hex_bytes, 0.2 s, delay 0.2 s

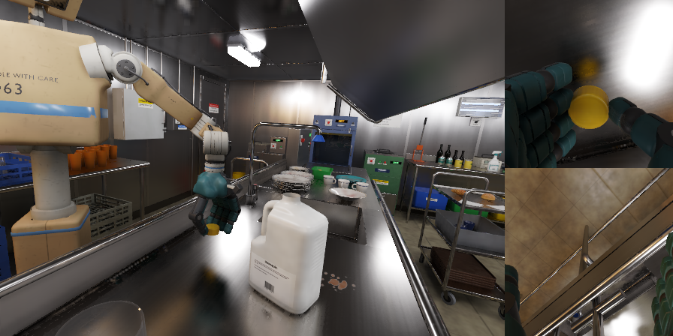R -653 150 124, 0 100 0, 92 0 39, 156, tips 0 -96 181, 43 93 184, 14 93 184, -14 93 184, -43 93 184. L -109 331 735, 0 100 0, -63 0 -78, 36, tips 0 34 179, 43 -28 184, 14 -28 184, -14 -28 184, -43 -28 184. Camera 419, 1 18 98, 100 -6 0

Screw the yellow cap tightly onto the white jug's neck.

80080080080080080000080080080080080080080080080080080080080080080090580A68A7FE7F96C0DC7800800800800800800800800800800800800800800800
